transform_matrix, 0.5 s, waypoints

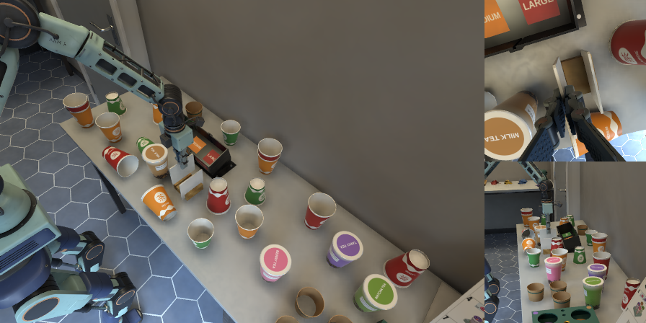R 508 -114 134, 2 0 -100, -1 -100 0, 3. Base. Camera 175 -659 915, 49 40 -78, 69 -72 6
matrix: 1.000 -0.010 0.018 0.508 -0.010 -1.000 -0.001 -0.114 0.018 0.001 -1.000 0.134; gripper: 0.003
base: 0.000 0.000 0.000

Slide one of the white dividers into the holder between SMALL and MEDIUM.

matrix: 0.994 0.010 0.108 0.544 0.002 -0.997 0.074 -0.065 0.109 -0.074 -0.991 0.224; gripper: 0.000
